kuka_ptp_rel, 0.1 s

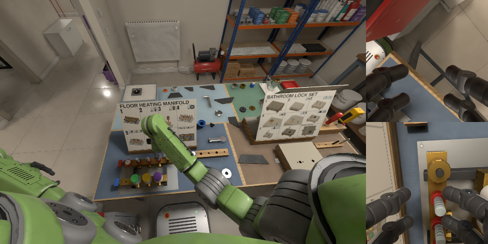R joints -40 -7 54 62 126 140 -12, 413 80 157, 1 1 -100, -100 3 -1, 34, tips 18 -25 147, 18 25 147, -18 24 147, -18 -24 147. L joints 59 -16 80 47 124 143 -71, 297 559 211, 0 0 -100, 72 69 0, 40, tips 18 28 147, 18 -28 146, -18 -28 146, -18 28 147. Torso joints 847. Base. Head -6 54. Camera 105 -5 844, 58 -6 -81, -10 -100 0

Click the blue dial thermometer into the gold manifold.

R: PTP_REL {A1 2.99, A2 -3.13, A3 1.30, A4 1.85, A5 0.11, A6 -0.12, A7 -3.14}
R: GRIP(33.4)
L: PTP_REL {A1 0.00, A2 0.05, A3 -0.03, A4 -0.03, A5 0.01, A6 -0.01, A7 0.01}
L: GRIP(40.3)
